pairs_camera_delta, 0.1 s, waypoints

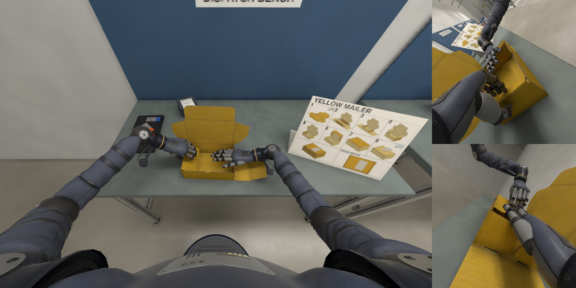R 60 119 718, -54 59 59, -84 -42 -35, 29, tips 57 104 74, 26 143 97, 4 153 102, -18 145 97, -39 120 89. L -142 66 686, 18 46 87, -98 5 18, 31, tips 17 -29 122, 21 -72 124, 4 -78 124, -12 -79 122, -28 -81 110. Base. Head 0 52. Camera 646, 0 -62 -78

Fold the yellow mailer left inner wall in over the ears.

R: position x=+0 y=+4 z=+4 rotation rx=-1.1 ry=-0.1 rz=+0.6 grip=+1 thumb thumb_x=+0 thumb_y=-1 thumb_z=+1 index index_x=+0 index_y=+0 index_z=+0 middle middle_x=+0 middle_y=+0 middle_z=+0 ring ring_x=+0 ring_y=+0 ring_z=+0 little little_x=-1 little_y=+3 little_z=-5 | L: position x=+2 y=+2 z=+8 rotation rx=+6.0 ry=-3.8 rz=+1.7 grip=-2 thumb thumb_x=-2 thumb_y=+1 thumb_z=+1 index index_x=+0 index_y=+2 index_z=+1 middle middle_x=+0 middle_y=+2 middle_z=+1 ring ring_x=+0 ring_y=+7 ring_z=+0 little little_x=+0 little_y=+7 little_z=+0 | base forward=+0 left=+0 turn_left=-0.1 | head pan=-0.4 tilt=-0.1
